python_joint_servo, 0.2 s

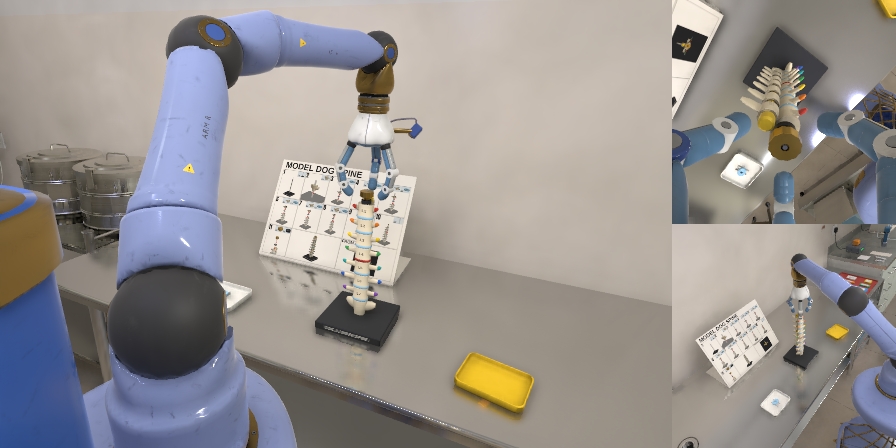R joints -18 40 -70 75 38 89 146, 526 -182 308, 0 0 -100, -98 22 0, 60, tips 0 -38 146, 33 19 146, -33 19 146. Torso joints 530. Base. Camera -270 -190 525, 93 8 -35, 10 -99 4
arm.servo_j([-0.319, 0.703, -1.215, 1.315, 0.655, 1.545, 2.547])
arm.gripper.move(0.060)
arm.move_thumb(0.000, -0.038, 0.146)
arm.move_index(0.033, 0.019, 0.146)
arm.move_middle(-0.033, 0.019, 0.146)
torso.move(0.530)
base.move(0.000, 0.000, 0.000)

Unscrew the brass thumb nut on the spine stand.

arm.servo_j([-0.329, 0.720, -1.242, 1.322, 0.677, 1.548, 2.679])
arm.move_thumb(0.000, -0.038, 0.147)
arm.move_index(0.033, 0.019, 0.147)
arm.move_middle(-0.033, 0.019, 0.147)
